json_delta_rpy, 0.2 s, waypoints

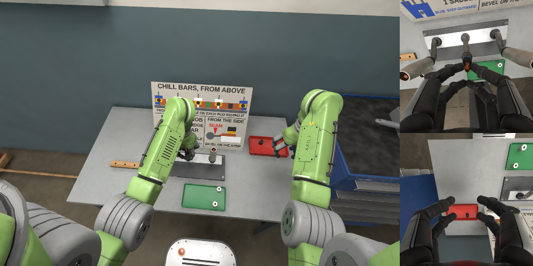R 474 -287 1024, 0 0 -100, -1 100 0, 40, tips 18 -28 147, 18 28 147, -18 28 146, -18 -28 146. L 459 96 981, 0 0 -100, -15 -99 0, 9, tips 19 14 145, 18 -11 146, -18 -6 145, -18 5 145. Base. Head 5 55. Camera 106 6 1636, 57 5 -82, 9 -100 0

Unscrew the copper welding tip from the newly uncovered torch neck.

{"right": {"position": {"x": -0.2, "y": -0.7, "z": -0.1}, "rotation": {"roll": 0.3, "pitch": 0.2, "yaw": -0.5}, "thumb": {"thumb_x": 0.0, "thumb_y": -0.1, "thumb_z": 0.0}, "index": {"index_x": 0.0, "index_y": 0.1, "index_z": -0.1}, "middle": {"middle_x": 0.0, "middle_y": 0.1, "middle_z": -0.1}, "ring": {"ring_x": 0.0, "ring_y": -0.1, "ring_z": -0.1}}, "left": {"position": {"x": -1.5, "y": -6.1, "z": 0.0}, "rotation": {"roll": 0.1, "pitch": 0.1, "yaw": 9.9}, "grip": 0.00, "thumb": {"thumb_x": 0.0, "thumb_y": -8.7, "thumb_z": -3.5}, "index": {"index_x": 0.0, "index_y": 16.1, "index_z": -7.5}, "middle": {"middle_x": 0.0, "middle_y": 13.7, "middle_z": -6.7}, "ring": {"ring_x": 0.0, "ring_y": -13.9, "ring_z": -6.9}}, "base": {"forward": 0.2, "left": 0.0, "turn_left": 0.0}, "head": {"pan": 0.8, "tilt": 0.0}}
